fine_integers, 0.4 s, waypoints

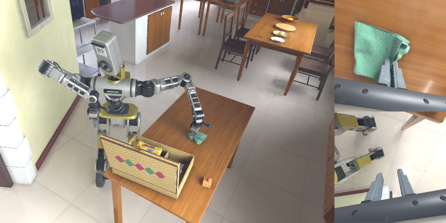R 255 -87 200, 0 0 -100, 100 0 0, 32. L 134 587 32, -6 3 -100, 88 -48 -7, 5. Base. Camera 1526 287 1287, -80 4 -60, 0 100 8
25524,-8740,20005,22250,22167,18,3152,13353,58655,3230,-26502,-15712,539,460,0,0,0

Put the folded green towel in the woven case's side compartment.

25527,-8741,19988,22249,22166,19,3152,11553,59640,13215,-26509,-15715,557,541,1,1,-2
